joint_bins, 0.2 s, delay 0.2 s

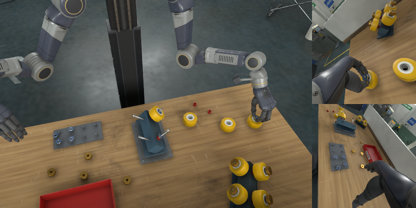R joints 69 44 -19 76 56 -113 -74, 389 -491 153, 0 0 -100, 71 70 0, 96, tips 15 -12 123, 21 106 124, 4 106 125, -13 107 122, -28 104 102. L joints 26 23 16 83 14 -72 -33, 507 446 48, 3 0 -100, -98 -17 -3, 14, tips 15 -33 124, 23 -61 125, 6 -63 125, -10 -43 56, -22 -42 51. Torso joints 665. Base. Camera 1010 -122 870, -63 16 -76, 25 97 0

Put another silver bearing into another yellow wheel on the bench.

128 128 128 128 128 128 128 255 128 128 128 128 128 128 128 128 128 128 128 128 128 128 128 128 128 128 128 128 128 128 34 127 135 130 128 125 129 128 124 129 128 128 128 128 128 128 128 128 128 128
